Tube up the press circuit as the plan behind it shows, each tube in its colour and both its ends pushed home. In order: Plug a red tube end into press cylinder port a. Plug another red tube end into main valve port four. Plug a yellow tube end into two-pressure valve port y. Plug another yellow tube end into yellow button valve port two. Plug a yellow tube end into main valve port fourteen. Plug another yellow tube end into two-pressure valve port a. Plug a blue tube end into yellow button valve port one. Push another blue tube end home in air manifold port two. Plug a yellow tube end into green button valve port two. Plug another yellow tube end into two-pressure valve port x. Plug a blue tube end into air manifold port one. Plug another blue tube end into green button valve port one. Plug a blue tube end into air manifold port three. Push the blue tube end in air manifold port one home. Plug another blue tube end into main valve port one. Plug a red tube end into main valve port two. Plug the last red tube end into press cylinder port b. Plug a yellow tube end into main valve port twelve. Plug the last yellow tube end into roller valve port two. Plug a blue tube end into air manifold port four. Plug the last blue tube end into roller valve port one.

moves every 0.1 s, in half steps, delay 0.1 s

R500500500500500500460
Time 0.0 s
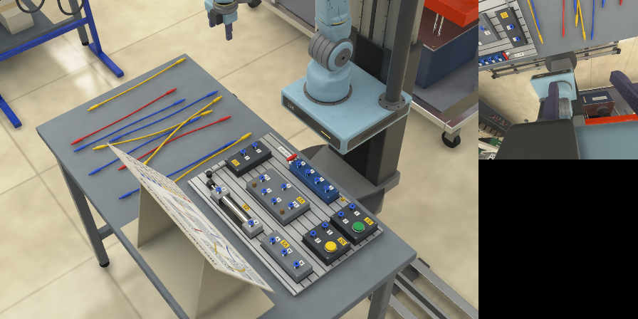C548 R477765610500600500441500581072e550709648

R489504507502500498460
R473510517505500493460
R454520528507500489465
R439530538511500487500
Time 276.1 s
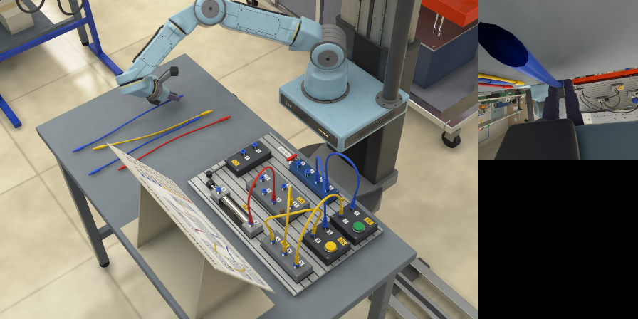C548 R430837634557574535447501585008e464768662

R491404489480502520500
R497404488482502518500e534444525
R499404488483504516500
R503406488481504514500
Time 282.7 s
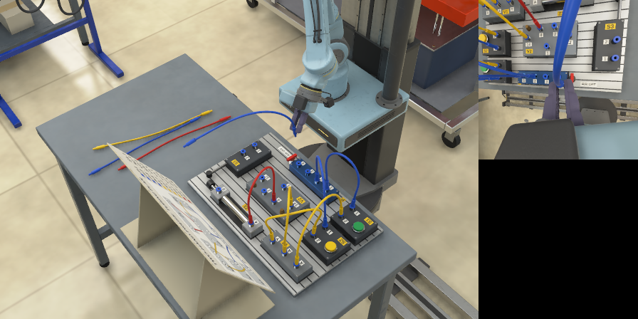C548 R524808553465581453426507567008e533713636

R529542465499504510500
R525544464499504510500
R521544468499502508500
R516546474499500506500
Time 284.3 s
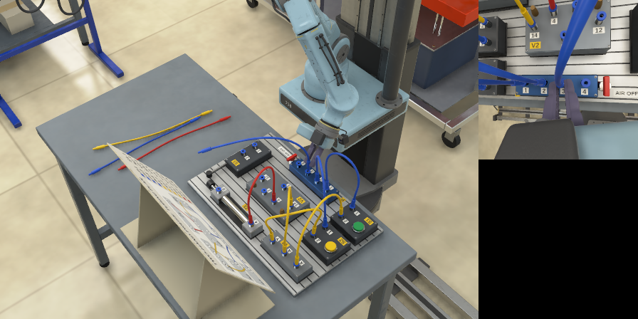C548 R531827541456577454428500569008e522726608

hold
hold
hold
hold
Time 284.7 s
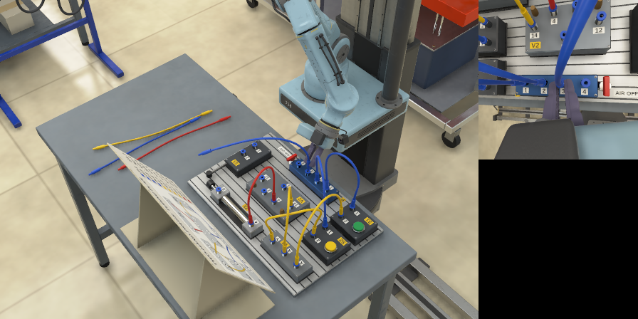C548 R531827541456577454428500569008e522726608

hold
hold
hold
hold
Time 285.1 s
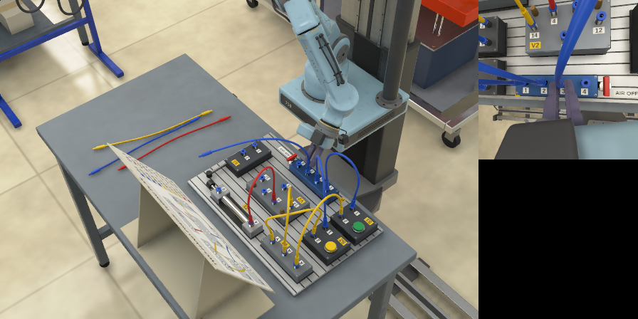C548 R531827541456577454428500569008e522726608

hold
hold
hold
hold
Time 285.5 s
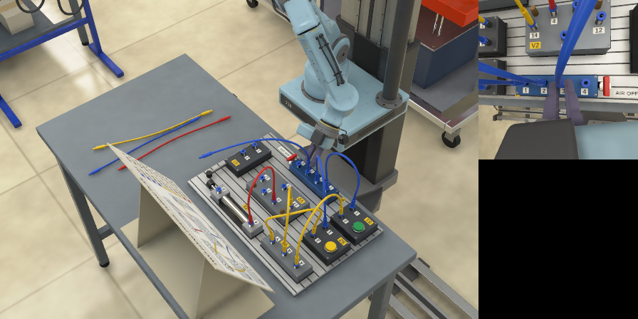C548 R531827541456577454428500569008e522726608

hold
hold
hold
hold
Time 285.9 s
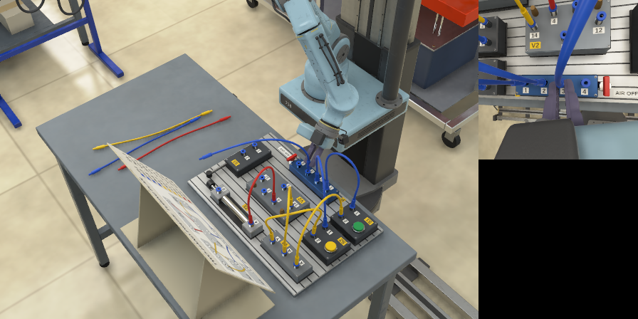C548 R531827541456577454428500569008e522726608

hold
hold
hold
hold
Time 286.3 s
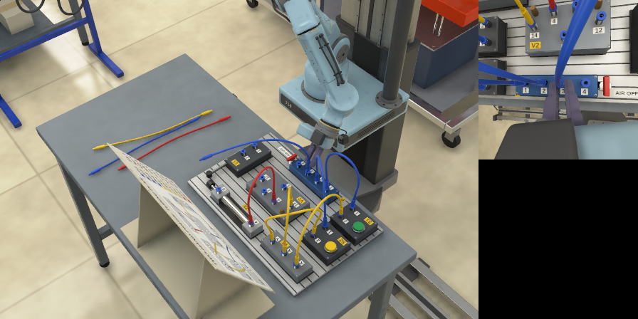C548 R531827541456577454428500569008e522726608

hold
hold
hold
hold
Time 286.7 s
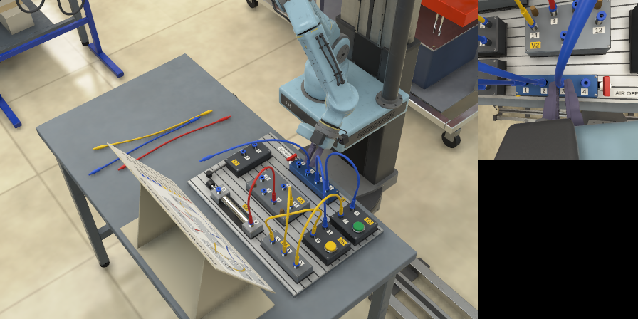C548 R531827541456577454428500569008e522726608

hold
hold
hold
hold
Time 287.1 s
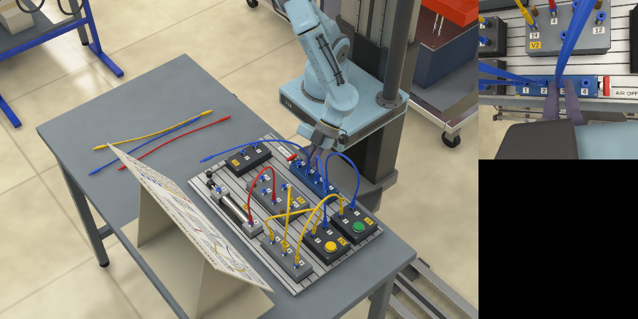C548 R531827541456577454428500569008e522726608

hold
hold
hold
hold
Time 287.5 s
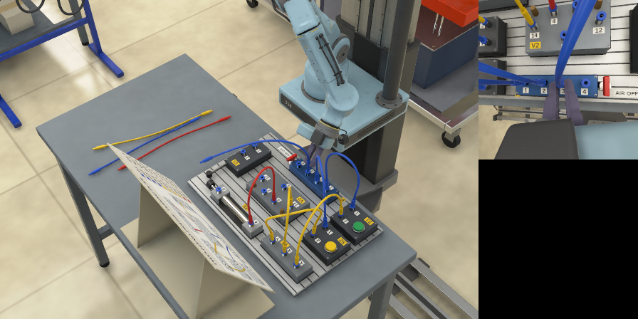C548 R531827541456577454428500569008e522726608

hold
hold
R498504500
R498508500
hold
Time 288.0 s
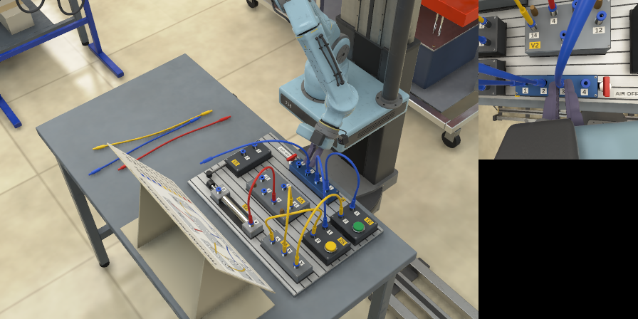C548 R531828541456577454428500569008e522727608

hold
R500500500
hold
hold
